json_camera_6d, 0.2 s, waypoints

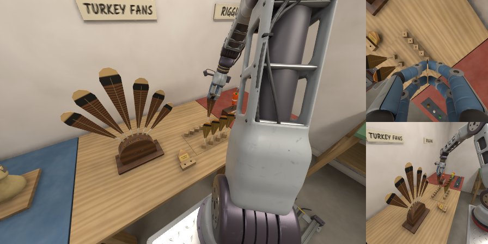R 170 -143 709, -17 73 66, 17 -64 75, 0, tips 18 -4 146, 18 7 145, -18 6 146, -18 -5 146. Base. Camera 590, 0 -76 -65
{"arm": {"position": [0.170, -0.143, 0.709], "rotation": [-0.970, -0.245, 0.013, 0.172, -0.641, 0.748], "gripper": 0.000, "thumb": [0.018, -0.004, 0.146], "index": [0.018, 0.007, 0.145], "middle": [-0.018, 0.006, 0.146], "ring": [-0.018, -0.005, 0.146]}, "base": [0.000, 0.000, 0.000]}

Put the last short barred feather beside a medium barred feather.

{"arm": {"position": [0.170, -0.159, 0.695], "rotation": [-0.970, -0.244, 0.013, 0.172, -0.641, 0.748], "gripper": 0.000, "thumb": [0.018, 0.023, 0.128], "index": [0.018, -0.031, 0.117], "middle": [-0.018, -0.033, 0.116], "ring": [-0.018, 0.034, 0.116]}, "base": [0.000, 0.000, 0.000]}
